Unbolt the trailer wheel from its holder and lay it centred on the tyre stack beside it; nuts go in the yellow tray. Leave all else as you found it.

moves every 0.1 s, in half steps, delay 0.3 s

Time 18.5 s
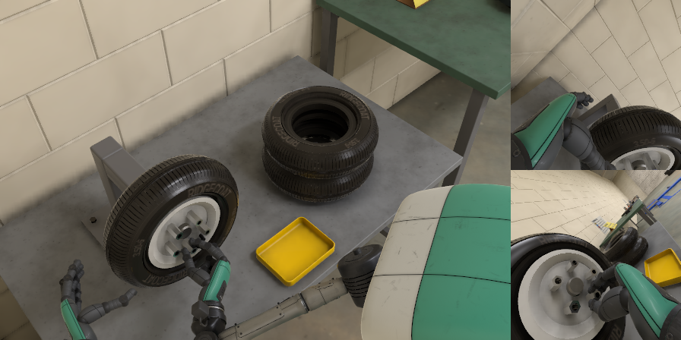C549 R456748418435501576574480564007t513535624i524556625m505557625r490543556l478542550e544730388 L418736395549500587587499451096t515521618i521385619m504385620r487384617l472387596e482741288

R504500500585500407500t503524490m501487493
R504500500583498407500e551476594
R504498500583498405500
R504498500585498405500e555442604
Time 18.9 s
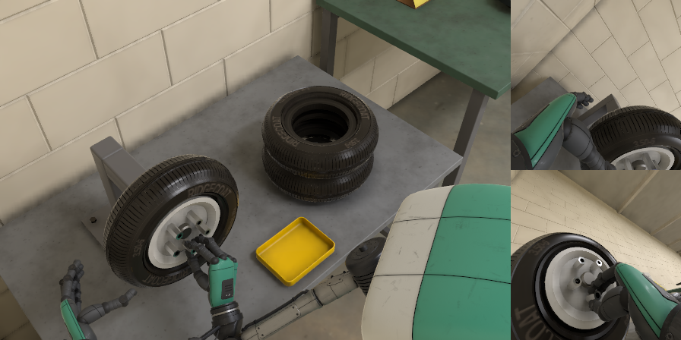C549 R456749418435501576535412531007t512534624i524555625m505557626r490543556l478542550e549732392 L418736395549500587587499451096t515521618i521385619m504385620r487384617l472387596e482741288

R504498500585498405500
R504500500583498403500e551416588
R504498500583498403500
R504498500583498403500t504524490e536408565
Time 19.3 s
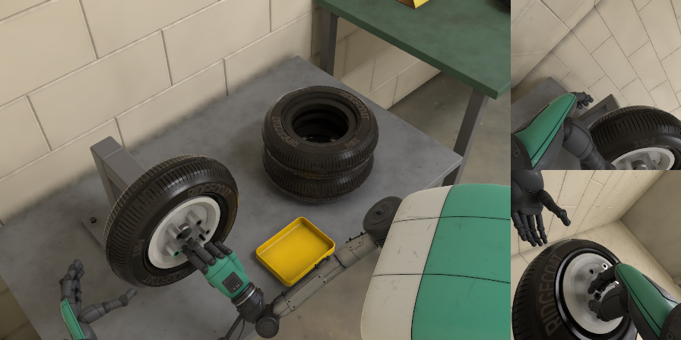C549 R456749418435500576471407476007t512534624i524555625m506558625r490543556l478542550e559725411 L418736395549500587587500451096t515521618i521385619m504385620r487384617l472387596e482741288

R504498498566498424500
R504498498535496459500
hold
hold
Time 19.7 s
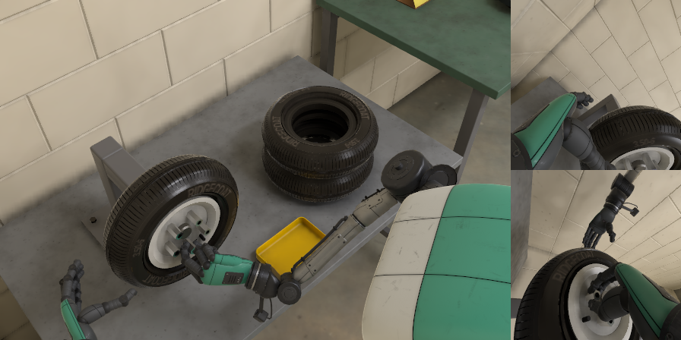C549 R457749418435499576427470438008t513535624i525556625m506558626r490543556l478542550e568708426 L418736395549500587587499451096t515521618i521385619m504385620r487384617l472387596e482741288

R502500496500500498500t502518493i497488495m499489495
R502500498502502496500t501506498i499496498m500496498
Rt500499500i500501500m500501500
R502498498496500502500t500499500i499502500m501502500
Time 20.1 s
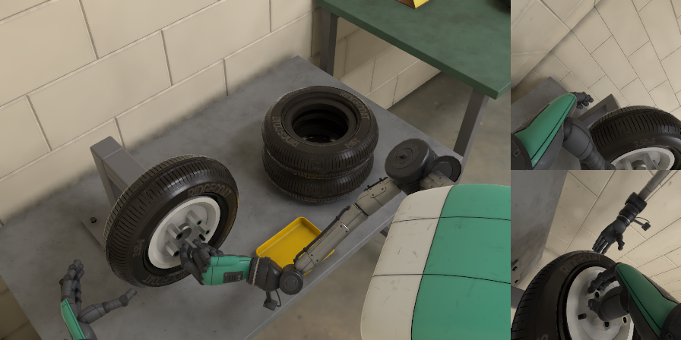C549 R457748418434499575426483435007t514535624i525556625m506558626r490543556l478542550e569703429 L418736395549500587587499451096t515521618i521385619m504385620r487384617l472387596e482741288

R502498498469500535500t500498500i499502500m500502500e496530486
R500498500438500570500t500498500i499502500m500503500
R500500498421500591500t500495500i499505500m500506500r500499501l500499501e468586445
R500500498417500595500t501490500i500511499m500508500r500499502l501497503
